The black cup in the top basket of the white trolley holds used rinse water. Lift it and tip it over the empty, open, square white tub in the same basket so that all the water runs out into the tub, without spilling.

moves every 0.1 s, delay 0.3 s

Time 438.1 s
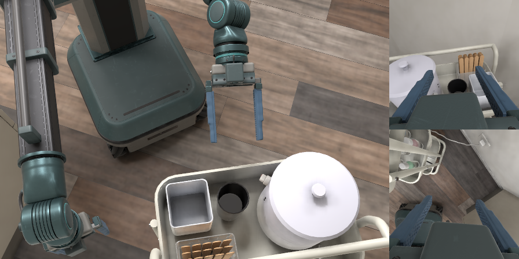C568 R448724281500600500411500455080e442661305 L526683323507534406400500492077e512661406

hold
R499499500
R499503500e500505500 L500503501e500505500
R500510501e500512500 L500510501e500512500
R500518501e500518500 L500518501e500518500
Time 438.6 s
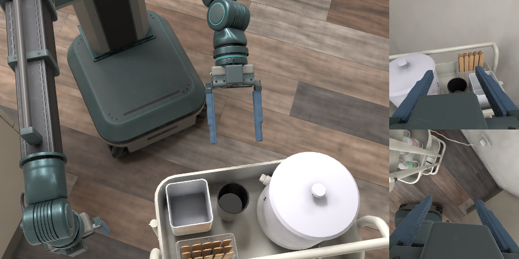C568 R448725281500600500411500455080e442662305 L526684323507534406400500492077e512662406

R500525501e500522500 L500525501e500522499
R500528501e500523500 L500528501e500523498
R500529501e500523500 L500527501e500523498
R500528501e500523500 L499525501e500523499
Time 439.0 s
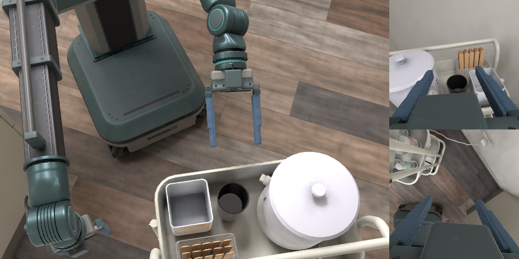C568 R448732281500600500411500455080e442669305 L526691323507535406400500492077e512669405

R500527501e500522500 L499524501e500522500
R500527501e500523500 L500523501e500523500
R500525500e500523500 L500521501e500523500
R500520500e500521500 L500516501e500521501
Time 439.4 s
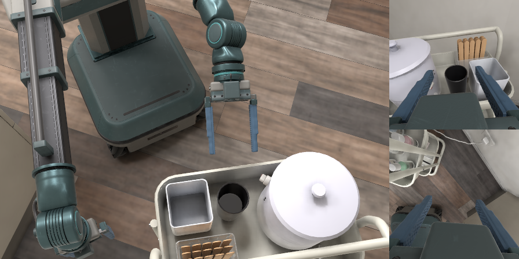C568 R448742281500600500411500455080e442679305 L526702323507536407400500492077e512679405

L500508501e500512501
hold
R500497501
hold
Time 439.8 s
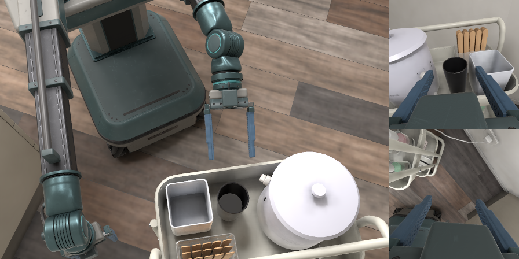C568 R448750281500600500411500455080e442687305 L526709323507534406400500492077e512687406

hold
R500500501 L500500501
R500506501e500508500 L500506501e500508500
R500514501e500516500 L500514501e500516500
R500522501e500521500 L500522501e500521499
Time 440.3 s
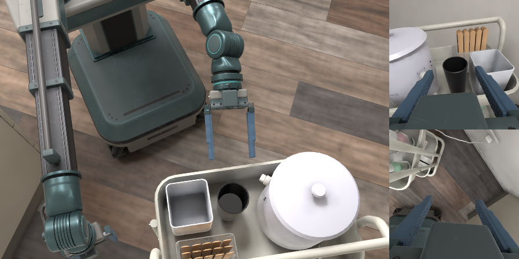C568 R448750281500600500411500455080e442687305 L526709324507534406400500492077e512687406

R500526501e500523500 L500525501e500523499
R500526501e500523500 L500525501e500523499
R500524500e500523500 L499522501e500523499
R500518500e500519500 L499516501e500519500
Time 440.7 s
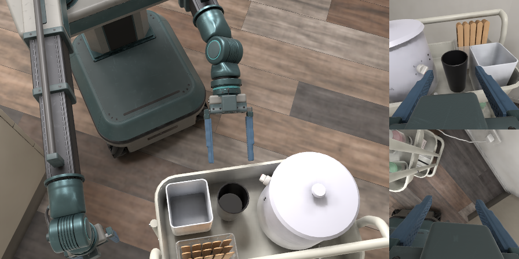C568 R448758281500600500411500455080e442695305 L526717324507535406400500492077e512695406

hold
hold
hold
hold
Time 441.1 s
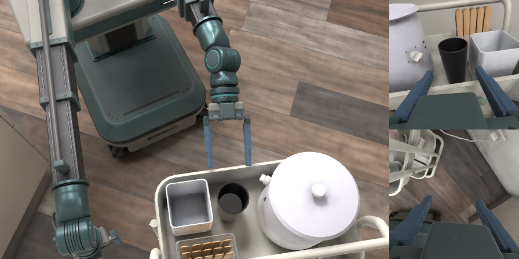C568 R448766281500600500411500455080e442702305 L526724324507534406400500492077e512702406

L500499500
L501499499
L501499497
L501500495
L500501492501500500500
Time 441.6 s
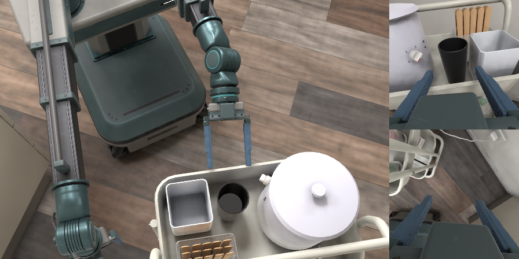C568 R448765281500600500411500455080e442702305 L526724323507534406400500492077e512702406

L501501489
L501502487501500500500
L501502486502500500500
L501502484
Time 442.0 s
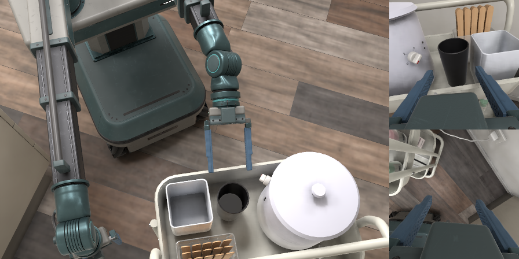C568 R448765281500600500411500455080e442702305 L526725321507535407400500492077e513702403

L501502483502500500500
L501503483
L501503484502500500500
L501502484502500500500
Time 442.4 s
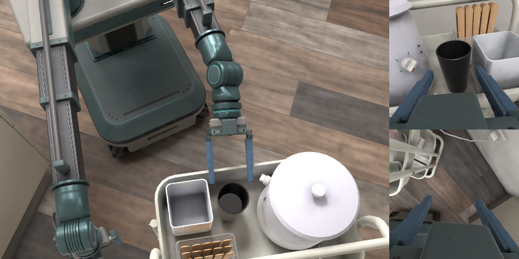C568 R448765281500600500411500455080e442702305 L527726314507537407400500492077e514702396

L501502485
L501502486501500500500
L501501488501500500500
L500501491501500500500
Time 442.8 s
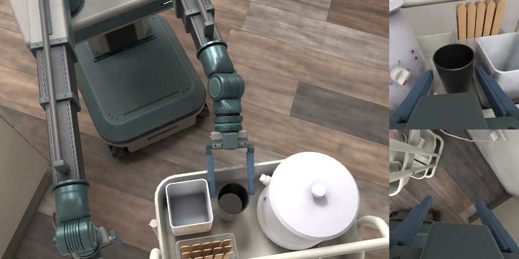C568 R448765281500600500411500455080e442702305 L528728307507540409400500492077e515702388

L500500494
L500499496
hold
hold
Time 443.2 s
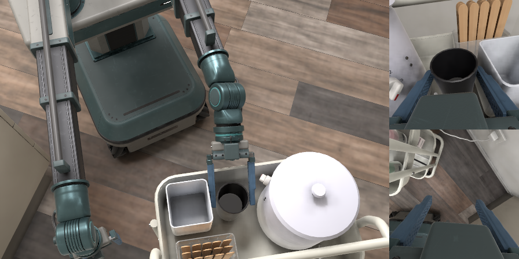C568 R448765281500600500411500455080e442702305 L528729301507542409400500492077e516702382

L500499501
hold
L500499501500500500494
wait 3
L500498501500500500494
hold
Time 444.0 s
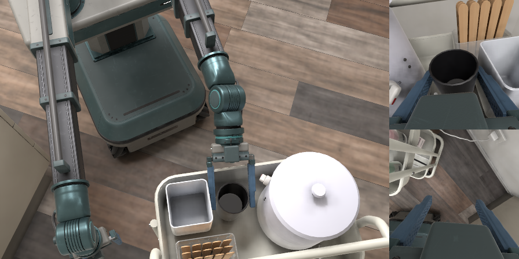C568 R448765281500600500411500455080e442702305 L528729301507542410400500492072e516702381

hold
L500498500
L500498500500500501494
L499498500
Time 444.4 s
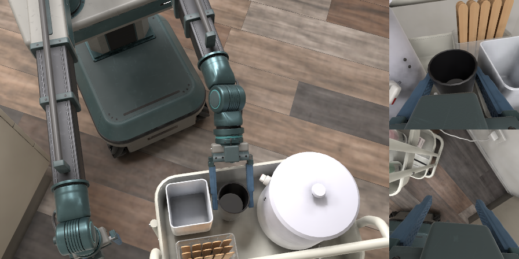C568 R448765281500600500411500455080e442702305 L528729301507542410400500492069e516702381

hold
hold
L499498500500500500500
hold
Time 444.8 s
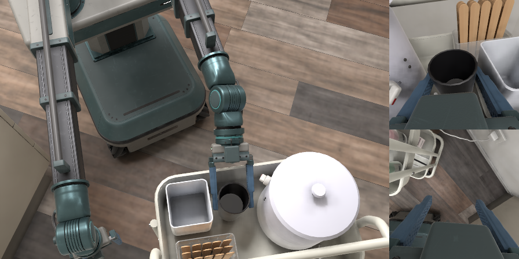C568 R448765281500600500411500455080e442702305 L528729301507542410400500492069e516702381

L500498501
hold
hold
hold
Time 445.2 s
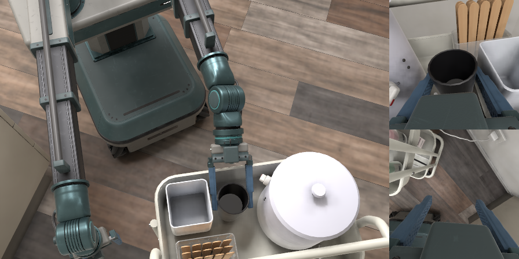C568 R448765281500600500411500455080e442702305 L528729300507542410400500492069e515702381

R500496501 L500496501
R500491501e500493500 L500491501e500493500
R500483501e500485500 L500483501e500485500
R500476501e500480500 L500476501e500480500
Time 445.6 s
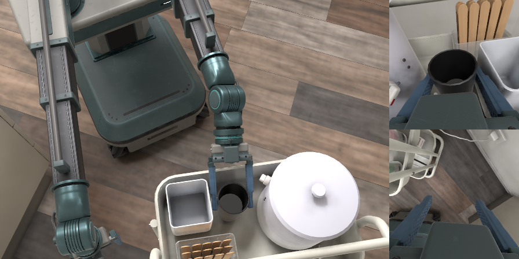C568 R448765281500600500411500455080e442702305 L528729301507542410400500492069e516702381

R500470501e500477500 L500470501e500477501
R500468501e500477500 L500467501e500477502
R500468501e500477500 L500469501e500477501
R500469501e500477500 L500472501e500477500
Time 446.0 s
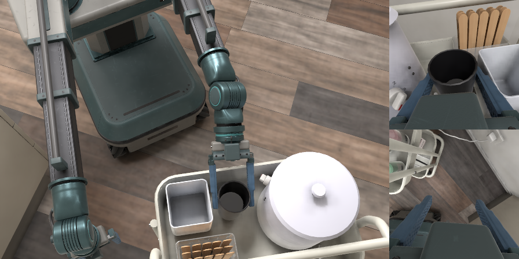C568 R448759281500600500411500455080e442694305 L528722300507542410400500492069e515694381

R500469500e500477500 L500473501e500477500
R500469500e500477499 L500472501e500477500
R500471501e500478500 L500475501e500478499
R500476501e500478500 L500480501e500478498
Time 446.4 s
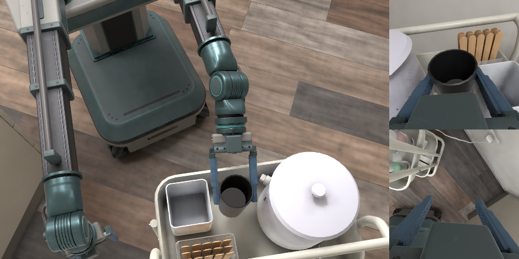C568 R448748281500600500411500455080e442684305 L528711301507541409400500492069e515684381

L499488501
hold
L500499501
hold
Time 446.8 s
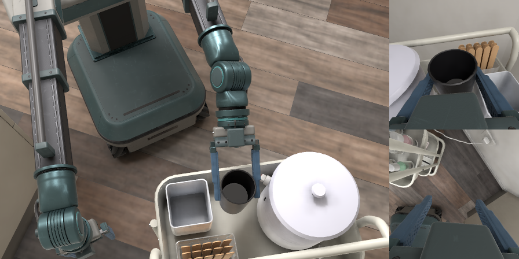C568 R448739281500600500411500455080e442676305 L528703301507542410400500492069e515676381

hold
hold
L499497500500501499500
L499497500500501497500
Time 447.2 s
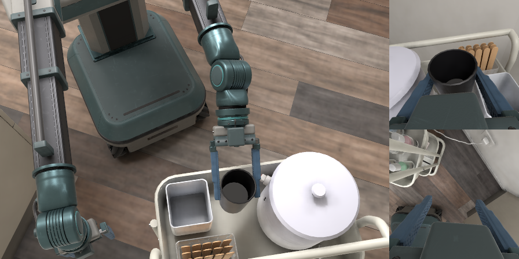C568 R448739281500600500411500455080e442676305 L528703301507542409400500492069e515676381

L499497500500501496500
L498496500499502496500
L497496500499502495500
L497496500499502494500
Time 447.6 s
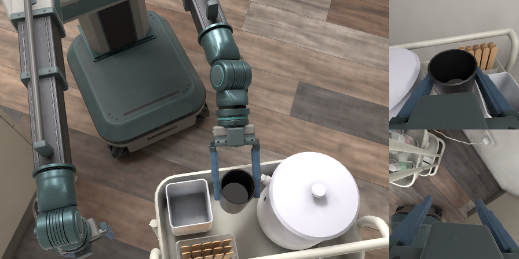C568 R448739281500600500411500455080e442676305 L527703300507542409400503493069e515676381

L497496499499502493500
L496496499500503492500
L496496499500503491500
L496496500500503490500
